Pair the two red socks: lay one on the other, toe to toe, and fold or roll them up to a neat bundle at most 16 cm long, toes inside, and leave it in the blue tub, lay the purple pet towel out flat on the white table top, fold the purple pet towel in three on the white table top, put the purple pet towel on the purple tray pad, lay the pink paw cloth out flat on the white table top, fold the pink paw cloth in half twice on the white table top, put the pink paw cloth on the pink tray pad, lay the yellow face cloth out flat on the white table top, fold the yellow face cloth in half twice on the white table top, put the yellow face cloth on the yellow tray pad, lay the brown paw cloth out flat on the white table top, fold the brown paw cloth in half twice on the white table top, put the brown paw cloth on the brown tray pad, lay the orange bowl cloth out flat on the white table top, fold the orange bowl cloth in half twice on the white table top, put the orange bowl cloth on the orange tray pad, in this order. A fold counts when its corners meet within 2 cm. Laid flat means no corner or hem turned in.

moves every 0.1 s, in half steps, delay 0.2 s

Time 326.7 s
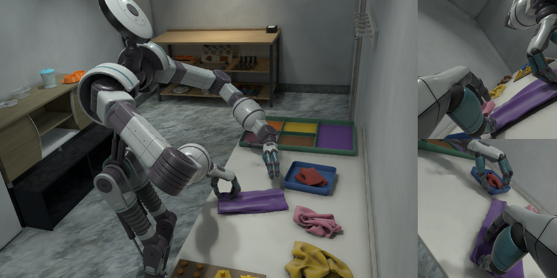C527 R501748600500600500600500505032t522532653i530584654m506584654e464648492 L556736618507571430494571570040t521472653i530412654m506412654e497674762

Rm500501500
hold
Ri500501500
Ri500501501
Rm500501501 L500500500
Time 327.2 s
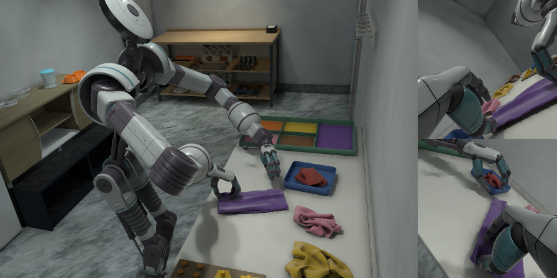C527 R501748600500600500600500505032t522532653i530584654m506584654e465647493 L556737619512568428490573568040t521472653i530412654m506412654e493678763

Rt500502500i500498500m500498500
R498504500t500505499i500497499m500499500
Rt501517496i500489497m500495498
R496504501t502527492i500482495m500491497
R496504499t503527491i500482494m500491497
Rt502519493i500486496m500492498
R496504499t502516494i499488496m500493499
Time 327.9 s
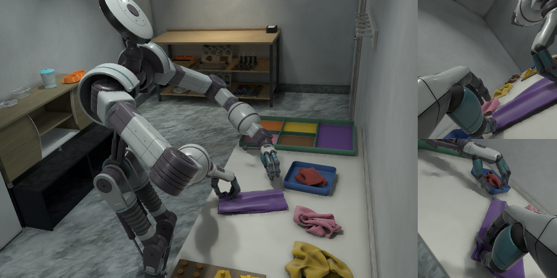C527 R501748600500600500600500505007t522549649i530574652m506579652e465648492 L556737619512568428490573567040t521472653i530412654m506412654e493678763

Ri499487496
R496504501t502517494i499486496m501493499 L500500500
R494504501500500500500t503518493i500485495m501493498
Ri500484495m501492498
Rt503519492i500483494
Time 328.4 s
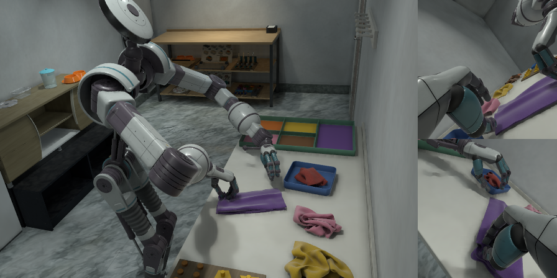C527 R500748600500600500600500505003t522551649i529573653m506575653e464648492 L556737619512568428490573567040t521472653i530412654m506412654e493678763

Rm500492497
Rt503521492m500492497
hold
Ri499483494
Rm500492497
R498506498t503521491i500482493m500491497
Rt503522491i500482493
R498504498
R498498498i499481493
R497490496m501492497
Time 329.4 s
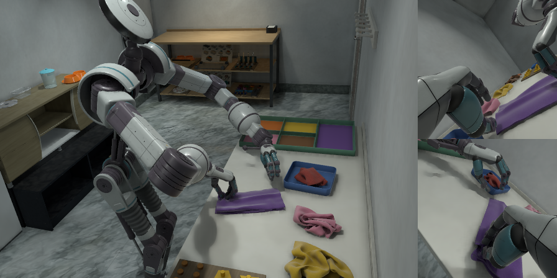C527 R500747600501600500600499505001t522551651i530572654m506572653e464648492 L556737619512568428490573567040t521472653i530412654m506412654e493678763

R497482496t503523490m501492497e497484494
R499476496i499481492m500493497
R501472494t503523490m500494498
R501472494
R501472494i500481492e496478490
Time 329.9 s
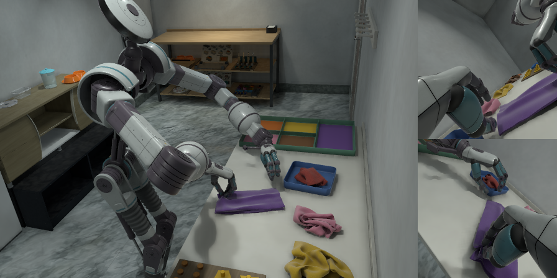C527 R500743599500600500600500505000t522551651i529570654m506568652e463645491 L556737619512568428490573567040t521472653i530412654m506412654e493678762

R501478494t503524490
R501484494m500494497
R499490496
R500494498i498480492
hold
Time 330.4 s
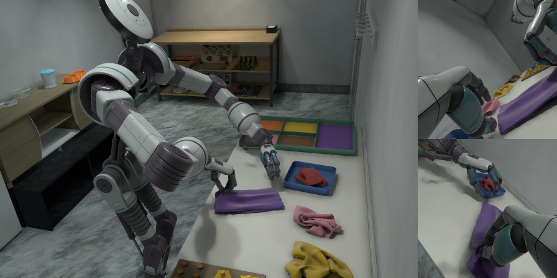C527 R500737598500600500600500505000t523552651i531571654m506567652e461641489 L556737619512568428490573567040t521472653i530412654m506412654e493678763

Rm501494498
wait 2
Rt503525489
L496500501
R500498500 L488502502500502500500
R502494500i499479491m500494497 L478504504
R504490499 L470506505500502500500
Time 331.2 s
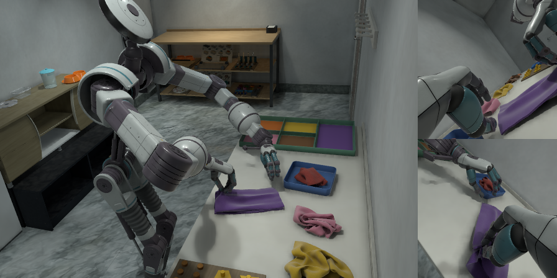C527 R500737597500600500600500505000t523552651i530570654m506566652e461640488 L556737619512568428490573567040t521472653i530412654m506412654e493678763

R504490499 L463508506500502500500
R504488499 L458508505500504500500
R504488499t502525489 L458508503
R506488499 L460508501500504500500
R506488497e502486500 L459512499
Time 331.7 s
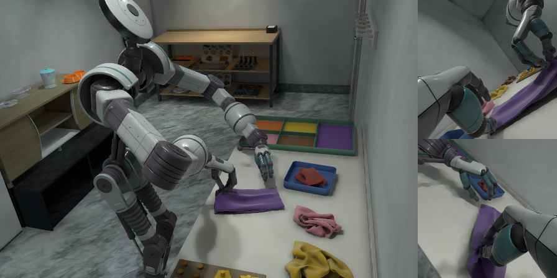C527 R501734597500600500600500505000t523552651i531570654m506566652e461639488 L547739620510568428491573568040t521472653i530412654m506412654e489678767

R504488497 L459510497
R504486499 L459510495
R504486501 L458512493
R506486499 L462512490
R506488499 L462514490
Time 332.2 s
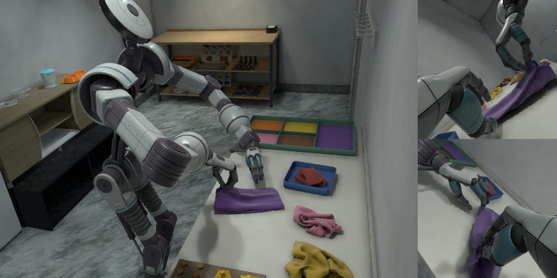C527 R502731597500600500600500505000t523552651i531570654m506566652e461636488 L536741619509568428492573568040t521472653i530412654m506412654e484681769

R504490499 L468510489
R502492500 L476508490
R502496498 L484504493
hold
hold
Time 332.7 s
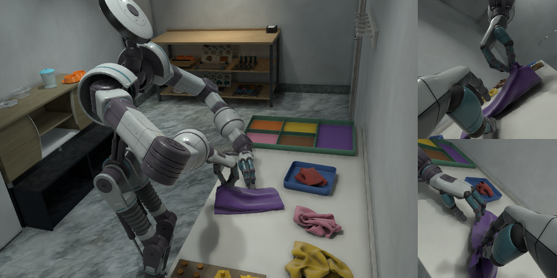C527 R503728597500600500600500505000t523552651i531570654m506566652e461634487 L528744617509568428492573568040t521472653i530412654m506412654e481684769

hold
hold
L499504496498502500500i500501500
R500498500 L500506490496506501500t500499500m500502500
L501506484496508501500t500498500m500501500
L502504479496510499500t501491499i500505499m500503499
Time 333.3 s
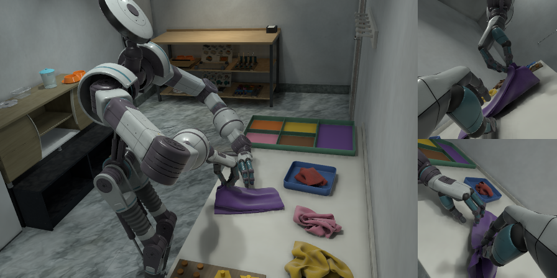C527 R503728597500600500600500505000t523552651i531570654m506566652e461634487 L527745616508568427493574567039t521472653i530412654m506412654e481685768

L498506474494512499500t500498500i500502500m500502500
L499504472494510501500t500495499i500503499m500502499
L499500470498506500500t501487497i500508498m500505499
L497498470t499502500i500499500m500499500
L494494477t500496499i500502500m500502500
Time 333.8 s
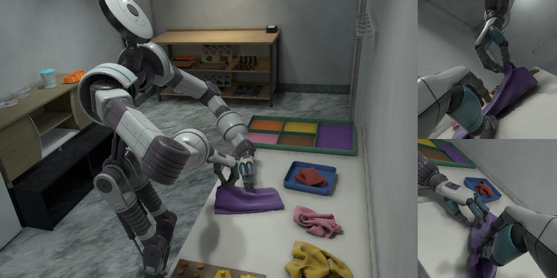C527 R503728597500600500600500505000t523552651i531570654m506566652e461634487 L527746610502564423499577564030t522466652i530416654m506415654e487687761

L496490487t499509502i500496502m500498501
L499486494
L500486498
L500490500
hold
